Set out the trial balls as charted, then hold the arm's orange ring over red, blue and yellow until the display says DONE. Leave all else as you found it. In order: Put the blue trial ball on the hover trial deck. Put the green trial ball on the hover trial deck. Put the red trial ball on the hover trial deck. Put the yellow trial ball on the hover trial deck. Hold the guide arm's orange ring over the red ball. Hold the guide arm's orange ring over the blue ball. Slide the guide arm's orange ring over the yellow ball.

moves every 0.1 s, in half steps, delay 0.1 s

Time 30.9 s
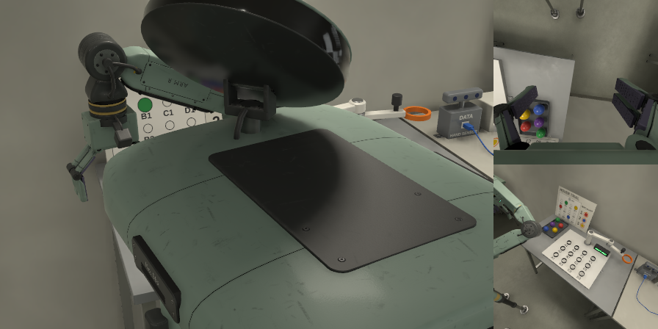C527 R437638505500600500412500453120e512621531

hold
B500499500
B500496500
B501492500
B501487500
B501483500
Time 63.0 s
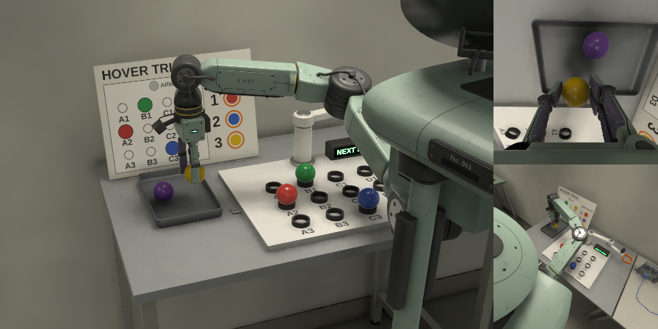C527 R463674592499600501466499594046e552625589

R533474508
R561468516
R586472522
R602478527
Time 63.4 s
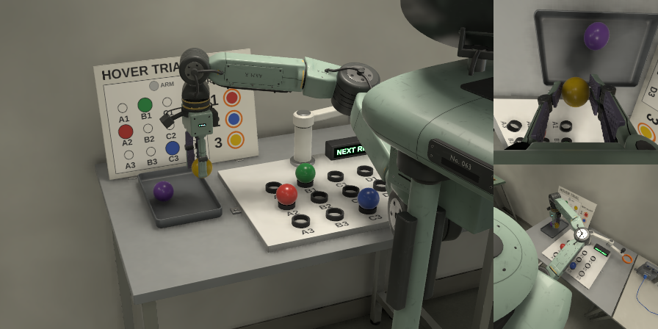C527 R469670593499600501466499594046e559623589

R608484529
R608490529
R610492528
R612496528498500498500
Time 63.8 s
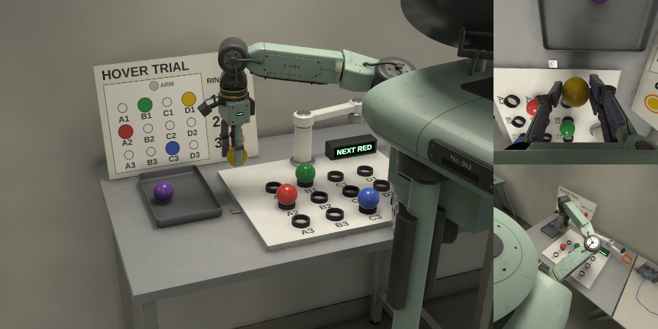C527 R491666599499600501466498594046e580621591

R608498529
R608502531
R610502530
R612506528
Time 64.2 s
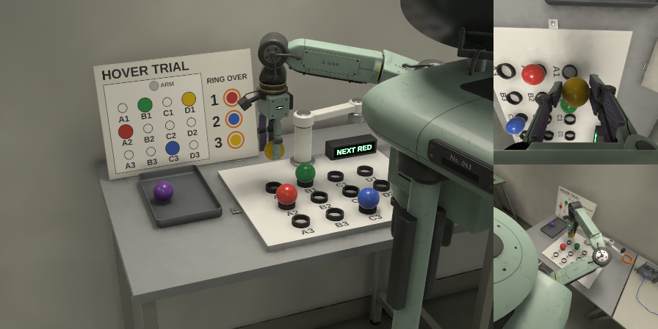C527 R514666605499600501466499594046e601623589

R612508528
R610510528
R608512529
R608518529e571512457
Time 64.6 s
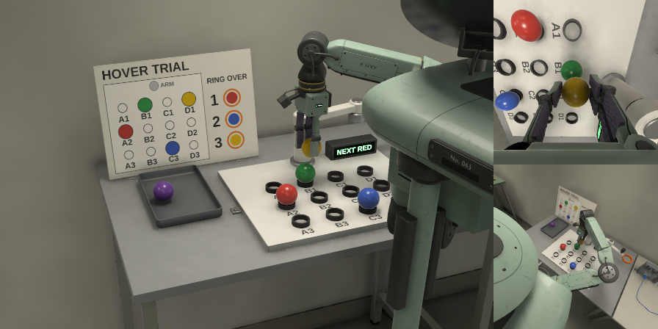C527 R537668612499600500466499594046e621627582

R604522529e565498451
R604530529500502498500e561504452
R596538525500502498500
R573548519
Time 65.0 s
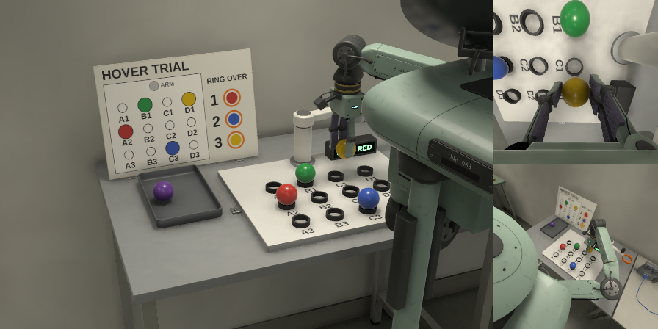C527 R559672618499600500466500594046e636629572

R547548513
R520540505
R506528502500498498521
R500514500
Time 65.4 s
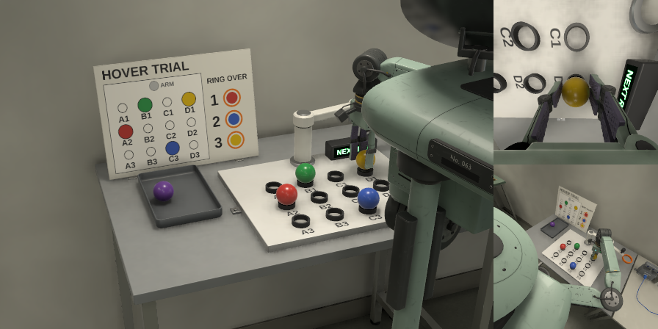C527 R571682621500600500466500594046e642635568

R500504500500500500500
hold
hold
hold
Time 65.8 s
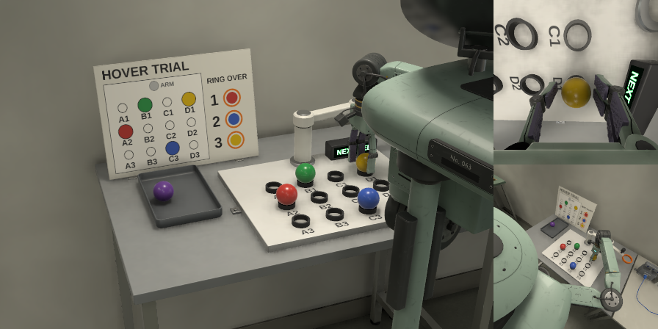C527 R571684621500600500466500594067e643636568

hold
hold
R500482500
R500460502
R505432508
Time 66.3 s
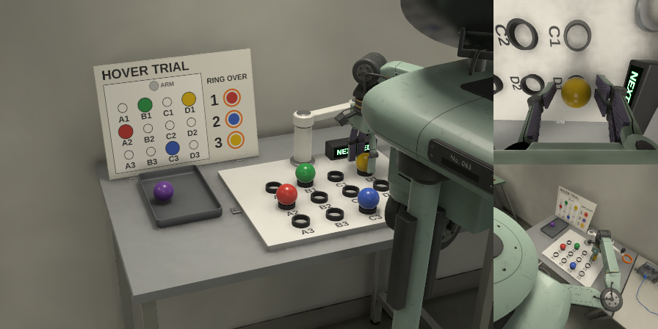C527 R571683621500600499466501594067e642635568

R511418515500500500481
R520410533
R529414546
R538422560
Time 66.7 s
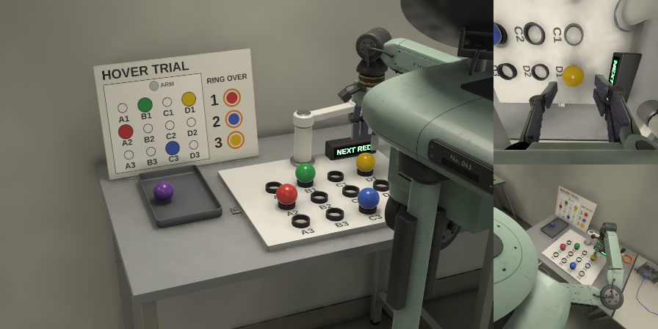C527 R573667624500600500466500594060e640628568

R545436567
R549446575
R554456578
R554466582
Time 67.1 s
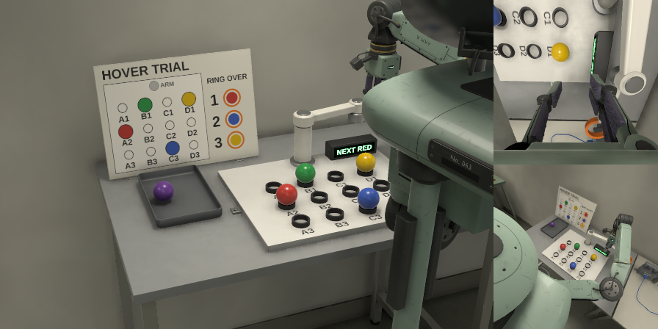C527 R582652638500600499466501594048e633622571

R556474586
R554484582
R549492577
R538502558504500498500
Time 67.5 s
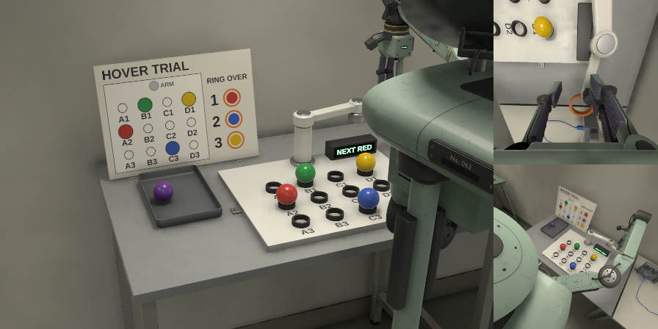C527 R593645655499600499466501594048e622620578

R525508536
R513508517
R505506508
hold
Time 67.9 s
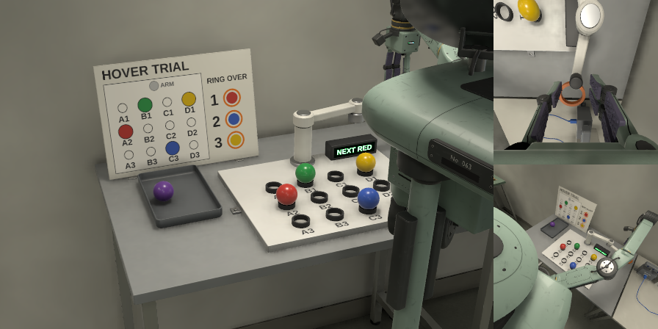C527 R599646664499600500466500594048e615620582

hold
hold
R500518502
R500534502
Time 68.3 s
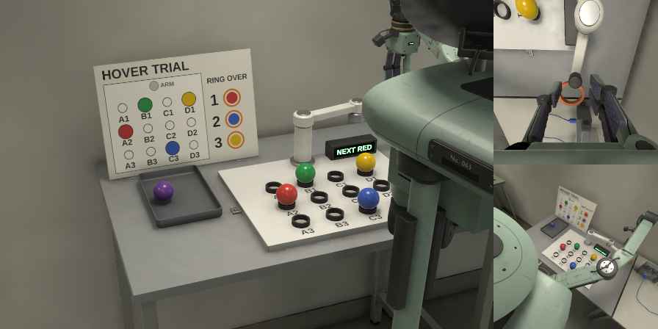C527 R599647664500600500466500594048e615620582

R502546502
R500546500500500500486
R500538500
R500524500500500500460
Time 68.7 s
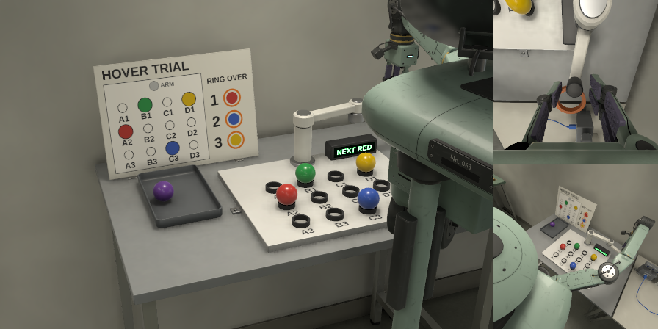C527 R599656664500600500466500594047e619625582

R500512500500500500460
R500506500500500502463
hold
hold
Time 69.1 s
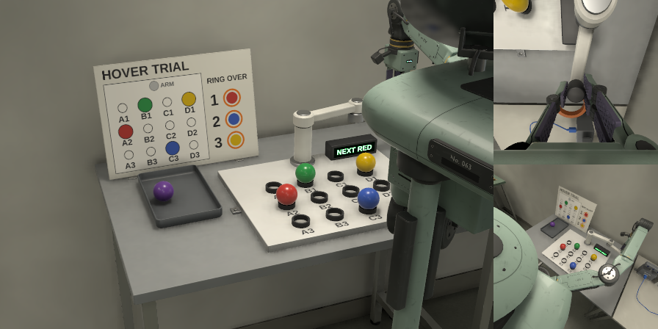C527 R599658664500600500466499594027e621626582

hold
R505502484500510500500
R510502465500520500500
R512502447498530500500
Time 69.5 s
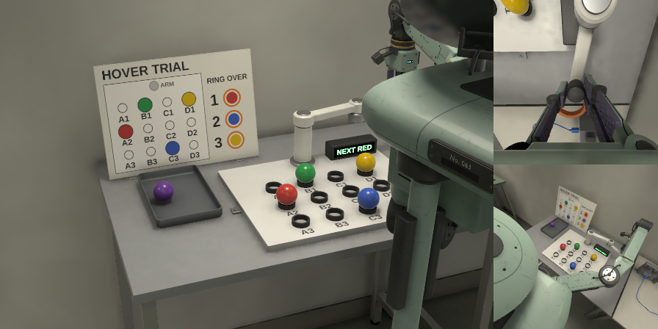C527 R599658662500600501471499596027e623626581

R512502437498536500500
R509502433498536500500
R505502431498536500500
R501502430498538500500
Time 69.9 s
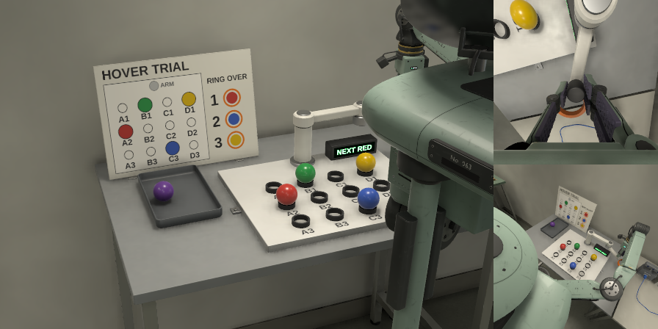C527 R602658649500600501497499600027e635626572

R497502432498538502500
R493502434498538502500
R489502435498538502500
R485502433496538500500
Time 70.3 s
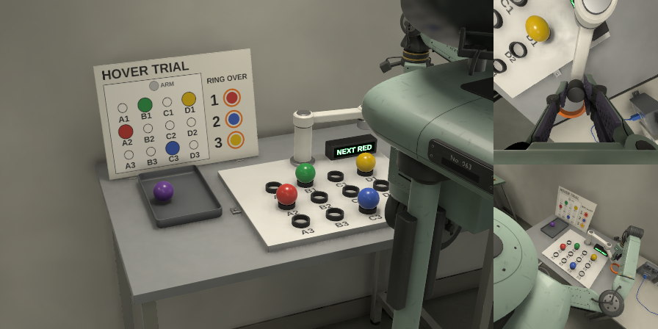C527 R601658635500600501526498597027e644624561

R481502435496536500500
R478502439498536502500
R474502442498538502500
R472502442498538502500
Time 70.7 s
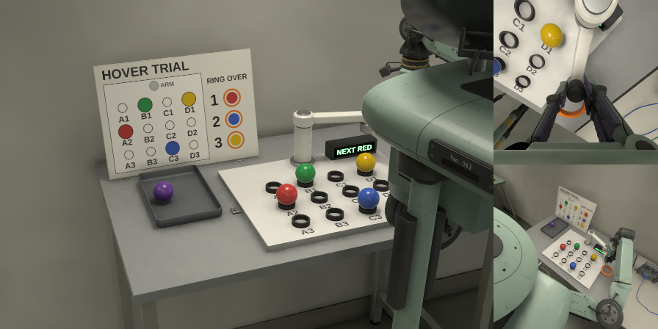C527 R597658621501600501552499585027e649622552

R468502442498538502500
R464502446498538502500e509504487
R462502448498536502500e508510495
R461502453498536502500e504506498
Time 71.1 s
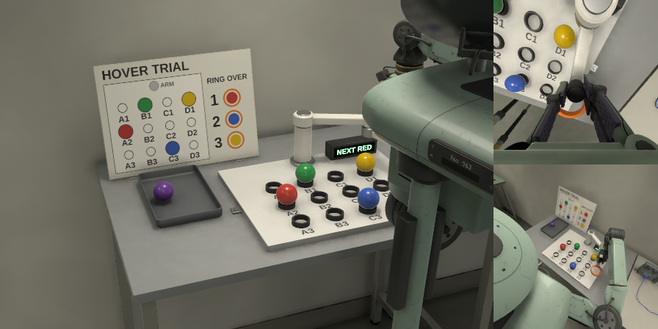C527 R591658609501600501575499566027e651619546

R457502453498538502500e500500500
R455502457498538502500e496500506
R453502461500538502500e492494507
R449502463500538502500e491502517
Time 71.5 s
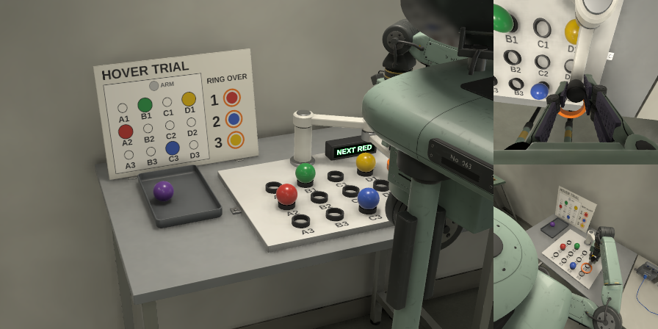C527 R582658599501600500591499542027e652619546

R449502465500538500500e488504525
R446502470498538502500e484508533
R446502474500538502500e482504533
R446502478500536502500e479508540
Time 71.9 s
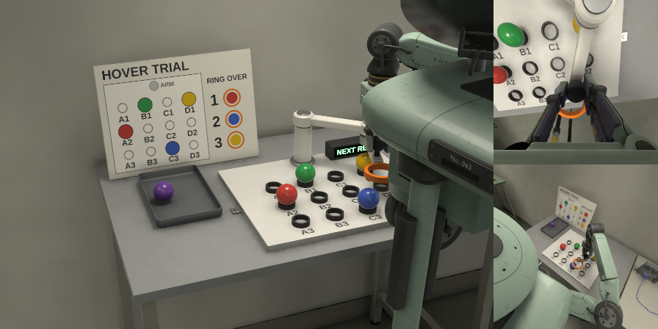C527 R571658592501600500599499515027e649618550

R444502480500538502500e475502540
R445502484500538502500e471504542
R443502486500538502500e467498540
R443502490500538502500e464490535
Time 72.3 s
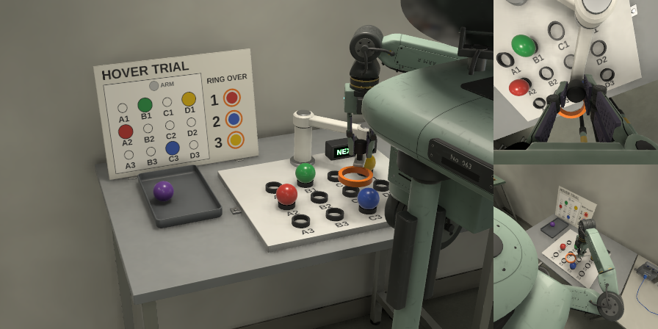C527 R560658588501600500599499485027e644618558

R443502494500536502500e463494539
R444502498500536502500e460490535
R444500502500538502500e456494537
R444502504500538502500e457500539
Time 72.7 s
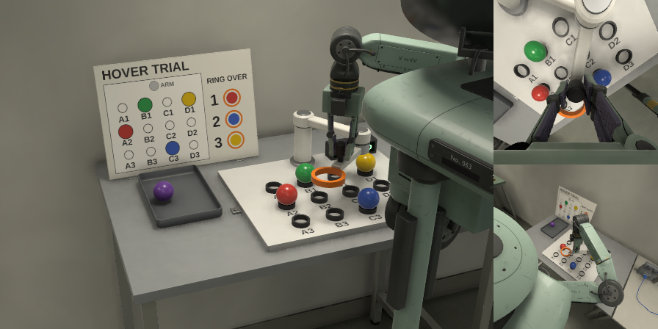C527 R549658586500600500591499458027e636615565

R446500508502538502500e455506543
R447500510502538500500e455506541
R449500512500536500500e456494529
R459500511500530502500e465488516
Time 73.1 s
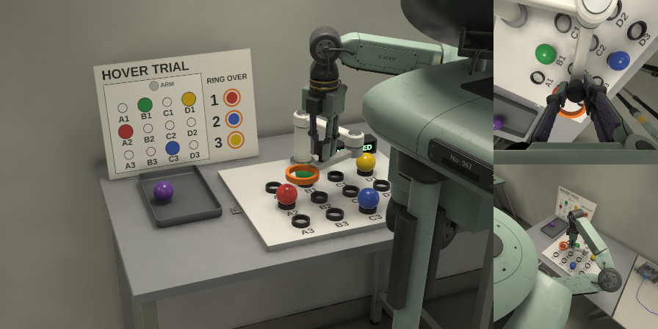C527 R538658587501600500575499434027e626615573

R469500510502522502500e475500516
R482500507502512502500e483516519
R490502505502506502500e491520517
hold
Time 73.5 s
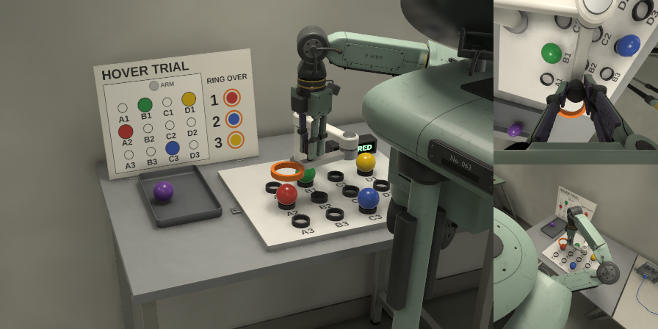C527 R532658589501600500564499423027e620615577

hold
hold
R514500495500486500500
R530500492500472500500
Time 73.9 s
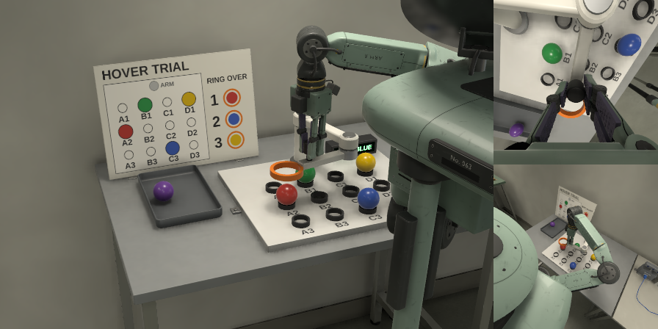C527 R532658589500600500564500423027e620616578

R543500491500464500500
R549500491500460500500
R552500492500460500500
R552500494500460500500e546512471
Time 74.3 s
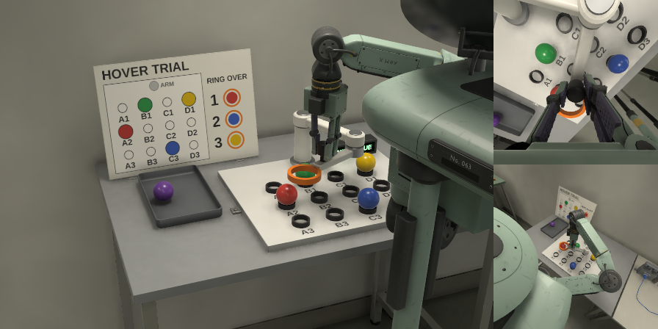C527 R542658587500600500582500443027e626622576

R554502498500460500500e546510467
R554502500500460500500e546510465
R554500504498462498500e543496457
R555500508498462498500e543486449
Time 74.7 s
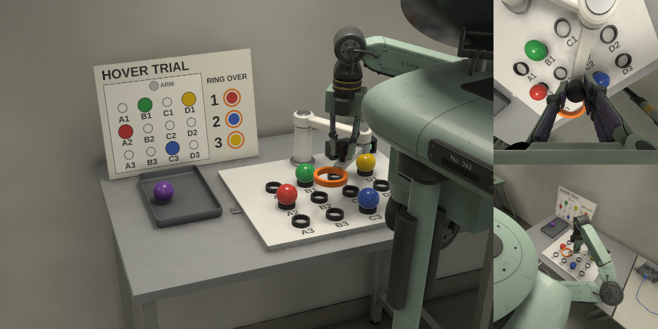C527 R553658587499600501595501470027e636625570

R555500512500462498500e539494455
R555500514500462498500e535496457
R545500513500470498500e526500468
R531500510500480498500e515506483
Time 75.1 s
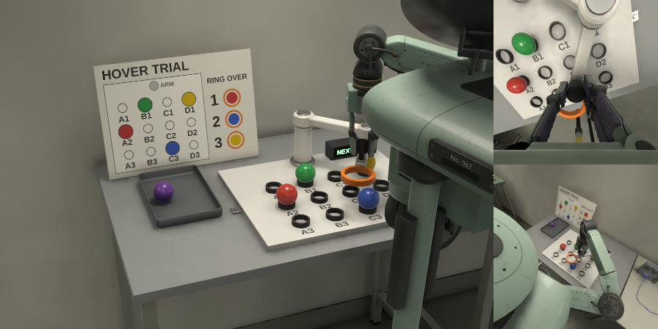C527 R564658589499600500600501498027e645624560

R519500507500488498500e509500489
R508500503e505488488
Re501488492
R502500500500500500500
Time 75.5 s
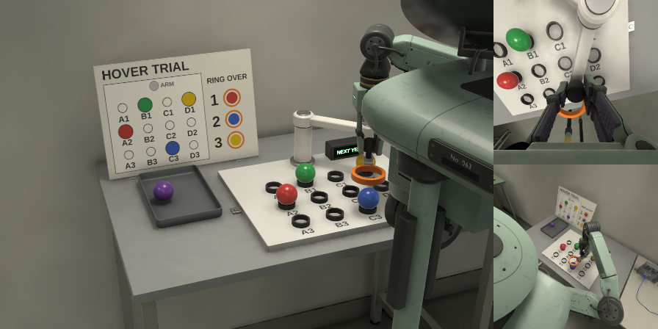C527 R567658590500600500600500506027e647624557

hold
hold
R507500512500500500500
R516500527500498500500
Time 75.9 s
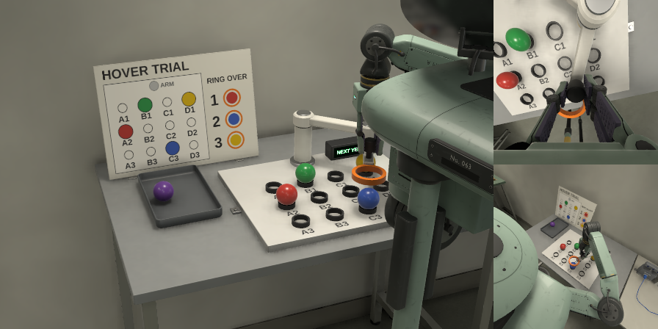C527 R568658591500600500600500506027e647624557

R525502544500494500500e500500498
R530502560500492500500e497482490
R527500574500490500500e492486503
R524500585502490500500
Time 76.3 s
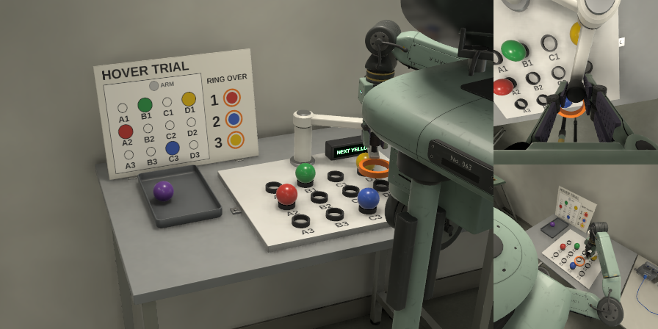C527 R573658601500600499599500512027e647623556

R516500591502488500500
R508500592502488500500
R494500591502490500500
R486500589502490500500
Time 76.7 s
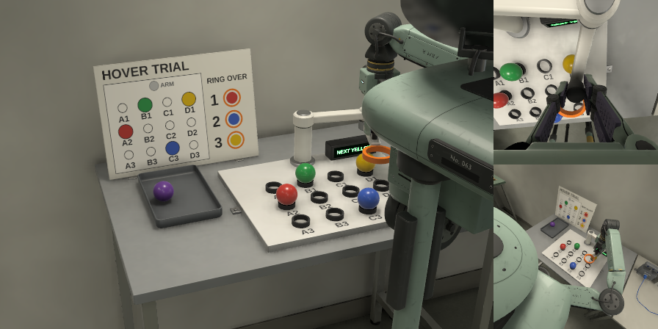C527 R576658620500600499598501521027e643624563

R481500577502490500500
R478500564504492500500
R481500543504494500500
R486500527
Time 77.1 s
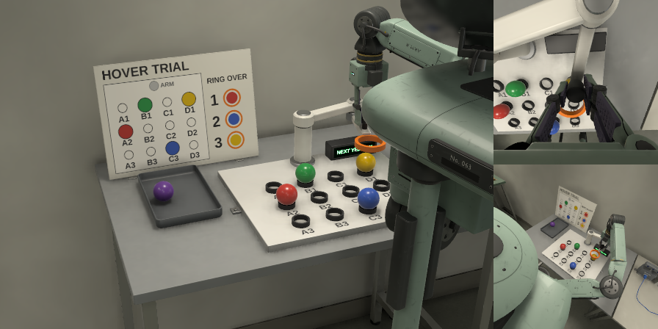C527 R572658635500600499596500528027e633625573

R493500515502498500500
R497500508
hold
hold
